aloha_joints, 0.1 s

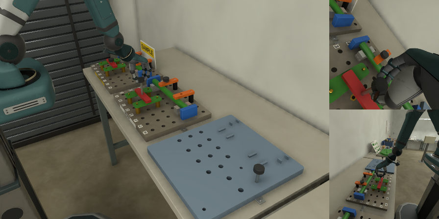R joints -10 35 129 -20 -2, 522 95 1012, -1 -2 -100, 98 19 -1, 24, tips 15 27 124, 24 66 125, 6 66 125. Torso joints 814. Base. Camera 73 -874 1529, 42 73 -54, 84 -53 -6
[-0.172, 0.617, 2.247, -0.358, -0.030, 0.25, 0.015, 0.027, 0.124, 0.024, 0.066, 0.125, 0.006, 0.066, 0.125, 0.814, 0.000, 0.000, 0.000]

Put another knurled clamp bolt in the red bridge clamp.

[-0.173, 0.642, 2.241, -0.376, -0.029, 0.10, 0.016, 0.041, 0.120, 0.023, 0.058, 0.123, 0.006, 0.059, 0.123, 0.814, 0.000, 0.000, 0.000]
